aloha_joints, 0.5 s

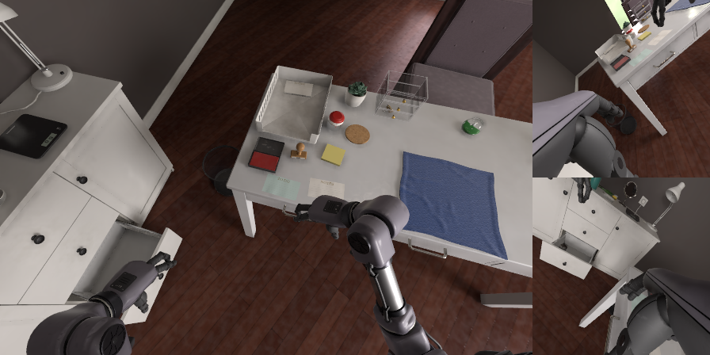R joints -11 9 139 29 -95 -25, 355 -219 886, 0 0 -100, 76 64 0, 96, tips 15 -13 123, 26 105 124, 5 106 125, -11 40 66, -27 38 60. L joints -11 9 140 30 -94 -24, 355 224 888, 0 0 -100, -76 65 0, 96, tips 15 12 123, 26 -105 124, 5 -106 125, -11 -40 66, -27 -38 60. Torso joints 450. Base. Head -20 62. Camera 220 -20 1544, 44 -16 -88, -34 -94 0
[-0.200, 0.164, 2.436, 0.522, -1.645, -0.426, 1.00, 0.015, 0.012, 0.123, 0.026, -0.105, 0.124, 0.005, -0.106, 0.125, -0.011, -0.040, 0.066, -0.027, -0.038, 0.060, -0.197, 0.151, 2.433, 0.508, -1.651, -0.437, 1.00, 0.015, -0.013, 0.123, 0.026, 0.105, 0.124, 0.005, 0.106, 0.125, -0.011, 0.040, 0.066, -0.027, 0.038, 0.060, 0.450, 0.000, 0.000, 0.000, -0.347, 1.083]

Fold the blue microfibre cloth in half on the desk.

[-0.198, 0.152, 2.435, 0.514, -1.650, -0.433, 1.00, 0.015, 0.012, 0.123, 0.026, -0.105, 0.124, 0.005, -0.106, 0.125, -0.011, -0.040, 0.066, -0.027, -0.038, 0.060, -0.198, 0.163, 2.433, 0.516, -1.647, -0.429, 1.00, 0.015, -0.013, 0.123, 0.026, 0.106, 0.125, 0.005, 0.106, 0.125, -0.011, 0.040, 0.066, -0.027, 0.038, 0.060, 0.450, 0.023, -0.095, -0.136, -0.350, 1.082]
